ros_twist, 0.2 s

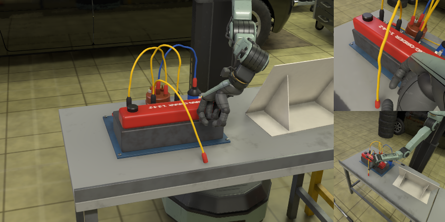R 683 -270 127, 38 -22 -90, -88 -40 -27, 13, tips 22 34 129, 23 79 131, 8 53 90, -13 49 80. Base. Camera 1908 -668 843, -87 18 -46, 19 98 2

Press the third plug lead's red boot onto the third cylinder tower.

twist: {linear: {x: 0.000, y: 0.000, z: -0.090}, angular: {x: 0.00, y: 0.00, z: 0.00}}
gripper: {position: 0.013}
thumb: {thumb_x: 0.000, thumb_y: 0.000, thumb_z: 0.000}
index: {index_x: 0.000, index_y: 0.000, index_z: 0.000}
middle: {middle_x: 0.000, middle_y: 0.000, middle_z: 0.000}
ring: {ring_x: 0.000, ring_y: 0.000, ring_z: 0.000}
cmd_vel: {linear: {x: 0.000, y: 0.000}, angular: {z: 0.00}}
